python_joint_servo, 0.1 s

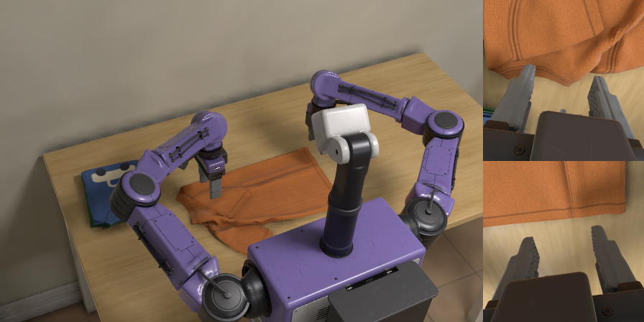R joints 102 52 78 87 -46 -110 -20, 553 -289 107, -4 0 -100, 100 0 -4, 57. L joints 112 22 67 86 -39 -94 -5, 528 70 107, -3 0 -100, -100 0 3, 57. Torso joints 669. Base. Camera -642 590 1466, 63 -33 -70, -44 -90 3
right.servo_j([1.786, 0.900, 1.363, 1.521, -0.797, -1.914, -0.345])
right.gripper.move(0.057)
left.servo_j([1.951, 0.390, 1.163, 1.501, -0.673, -1.644, -0.081])
left.gripper.move(0.057)
torso.move(0.669)
base.move(0.000, 0.000, 0.000)

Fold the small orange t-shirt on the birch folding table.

right.servo_j([1.822, 1.036, 1.354, 1.743, -0.825, -1.898, -0.266])
right.gripper.move(0.063)
left.servo_j([2.013, 0.420, 1.159, 1.711, -0.714, -1.575, 0.052])
left.gripper.move(0.063)
torso.move(0.670)
